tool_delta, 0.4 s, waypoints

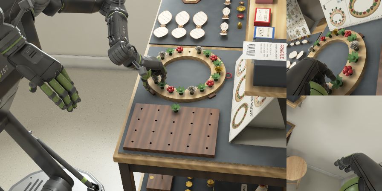R -273 718 802, 0 100 0, 90 0 -43, 96, tips 15 -12 123, 21 106 124, 4 106 125, -13 107 122, -28 104 102. L -63 1149 1302, 4 100 3, -83 5 -55, 31, tips 15 -15 124, 15 -78 125, 6 -43 74, -10 -40 66, -21 -39 60. Base. Camera 1217, -6 68 73, 100 9 0

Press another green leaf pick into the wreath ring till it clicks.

R500500500500500500500 L500504510500500500501t500500500i500500500m500500500r500500500l500500499 B500500500
